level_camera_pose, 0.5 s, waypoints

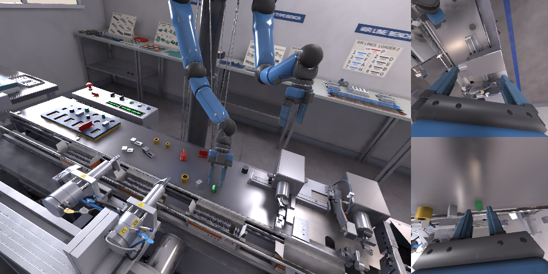R 113 589 528, -12 75 -64, 98 0 -18, 33. L 360 338 629, 2 98 -21, 82 10 56, 94. Base. Camera 1523, 7 58 81, 99 -12 0
R528647382488575436598500482033 L590585407502598479582510556094 B500500500

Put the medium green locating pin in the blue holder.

R528651382488575435598500482033
